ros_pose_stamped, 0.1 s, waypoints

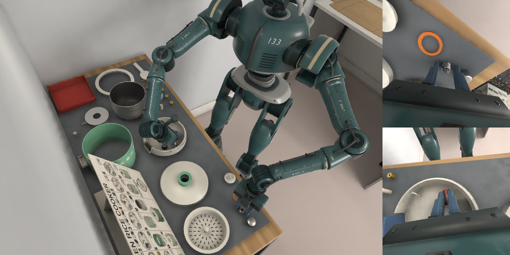R 440 -116 43, -67 9 -74, 13 99 0, 11. L 521 293 25, 21 0 -98, 0 100 0, 35. Base. Camera 982 366 1046, -49 -36 -79, -65 76 5
right_pose: {position: {x: 0.4402, y: -0.1158, z: 0.0429}, orientation: {x: -0.062, y: -0.931, z: -0.024, w: 0.359}}
right_gripper: {position: 0.0106}
left_pose: {position: {x: 0.5211, y: 0.2934, z: 0.0246}, orientation: {x: 0.000, y: 0.994, z: 0.000, w: 0.107}}
left_gripper: {position: 0.0347}
base: {forward: 0.0000, left: 0.0000, turn_left: 0.000}

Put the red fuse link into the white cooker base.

right_pose: {position: {x: 0.4405, y: -0.1156, z: 0.0431}, orientation: {x: -0.062, y: -0.931, z: -0.029, w: 0.360}}
right_gripper: {position: 0.0256}
left_pose: {position: {x: 0.5213, y: 0.2937, z: 0.0254}, orientation: {x: -0.001, y: 0.995, z: 0.002, w: 0.102}}
left_gripper: {position: 0.0000}
base: {forward: -0.0001, left: 0.0000, turn_left: 0.000}
